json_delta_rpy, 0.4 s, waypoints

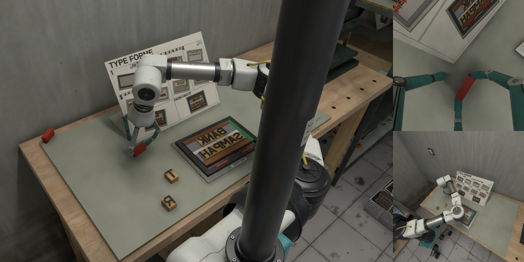R 592 -164 56, 26 3 -97, -96 -13 -26, 53, tips 0 -32 200, 29 17 200, -30 16 200. Base. Camera -118 246 854, 53 -52 -67, -66 -75 5

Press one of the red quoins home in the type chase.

{"arm": {"position": {"x": -25.6, "y": -25.3, "z": 41.2}, "rotation": {"roll": 0.0, "pitch": 0.0, "yaw": -0.7}, "grip": 0.22, "thumb": {"thumb_x": 0.0, "thumb_y": -0.2, "thumb_z": 0.0}, "index": {"index_x": -10.0, "index_y": -2.1, "index_z": -1.8}, "middle": {"middle_x": 9.5, "middle_y": -2.0, "middle_z": -1.4}}, "base": {"forward": 0.0, "left": 0.2, "turn_left": 0.0}}
